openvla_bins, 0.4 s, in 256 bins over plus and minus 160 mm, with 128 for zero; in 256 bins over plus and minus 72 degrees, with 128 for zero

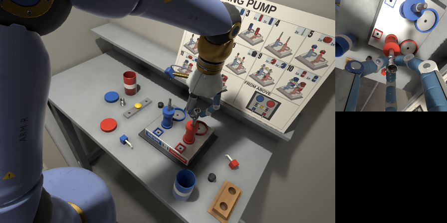R 83 0 560, -8 68 73, 68 -50 54, 14, tips 0 -14 146, 14 8 146, -14 8 146. Base. Camera 589, 8 -68 -73

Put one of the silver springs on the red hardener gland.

127 132 132 128 128 128 1 128 128 128 128 128 128 128 128 128 128 128 128
